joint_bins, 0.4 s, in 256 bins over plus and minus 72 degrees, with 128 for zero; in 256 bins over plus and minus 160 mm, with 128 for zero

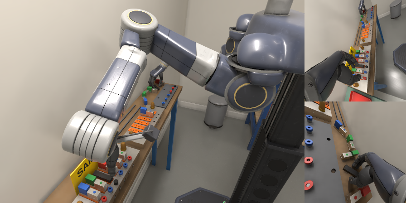R joints 58 51 -46 53 70 -81 -73, 535 -420 10, 0 0 -100, 67 74 0, 34, tips 15 22 125, 24 71 126, 6 71 125, -10 40 66, -22 39 59. L joints 5 108 107 97 -90 -105 -152, 368 394 180, 0 0 -100, -57 82 0, 27, tips 15 -26 124, 24 -67 125, 6 -67 125, -10 -40 66, -21 -39 59. Torso joints 679. Base. Camera 156 661 581, 30 -80 -52, -93 -36 2

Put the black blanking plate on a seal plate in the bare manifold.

128 127 128 128 128 128 128 90 128 128 128 128 128 128 128 128 128 128 128 128 128 128 128 128 128 128 128 128 128 128 72 128 128 128 128 128 128 128 128 128 128 128 128 128 128 128 128 128 128 128
